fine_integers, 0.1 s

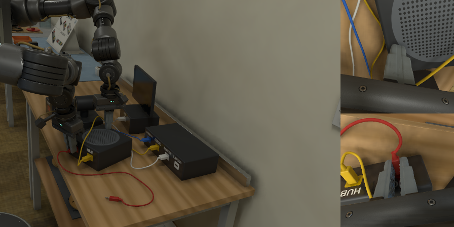R 429 -65 48, 10 14 -98, -81 58 0, 10. L 525 63 87, 0 0 -100, -85 -52 0, 0. Base. Camera 739 -1082 635, 1 93 -38, 99 4 12
42856,-6460,4813,-13630,26503,1213,980,52529,6340,8701,-27402,15299,-32,0,0,0,0

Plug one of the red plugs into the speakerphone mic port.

42966,-6441,4797,-13629,26501,1222,2480,52548,6356,8185,-27400,15295,-14,30,0,0,0
